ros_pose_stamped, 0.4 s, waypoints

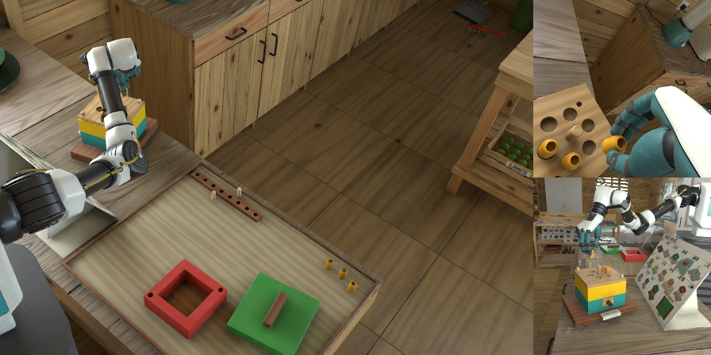R 518 -604 229, 0 0 -100, 90 -43 0, 15, tips 15 31 124, 24 61 125, 6 61 125, -10 43 55, -22 42 51. Base. Camera -765 -80 1288, 52 -46 -72, -59 -80 10
pose: {position: {x: 0.5179, y: -0.6038, z: 0.2291}, orientation: {x: 0.844, y: 0.536, z: -0.001, w: 0.001}}
gripper: {position: 0.0149}
thumb: {thumb_x: 0.0149, thumb_y: 0.0310, thumb_z: 0.1242}
index: {index_x: 0.0235, index_y: 0.0611, index_z: 0.1249}
middle: {middle_x: 0.0058, middle_y: 0.0605, middle_z: 0.1248}
ring: {ring_x: -0.0101, ring_y: 0.0427, ring_z: 0.0555}
little: {little_x: -0.0221, little_y: 0.0423, little_z: 0.0506}
base: {forward: 0.0000, left: 0.0000, turn_left: 0.000}

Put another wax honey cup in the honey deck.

pose: {position: {x: 0.5217, y: -0.6020, z: 0.2283}, orientation: {x: 0.844, y: 0.536, z: 0.000, w: -0.002}}
gripper: {position: 0.0007}
thumb: {thumb_x: 0.0159, thumb_y: 0.0413, thumb_z: 0.1210}
index: {index_x: 0.0227, index_y: 0.0567, index_z: 0.1234}
middle: {middle_x: 0.0064, middle_y: 0.0571, middle_z: 0.1231}
ring: {ring_x: -0.0100, ring_y: 0.0417, ring_z: 0.0566}
little: {little_x: -0.0211, little_y: 0.0409, little_z: 0.0520}
base: {forward: 0.0006, left: 0.0011, turn_left: 0.001}
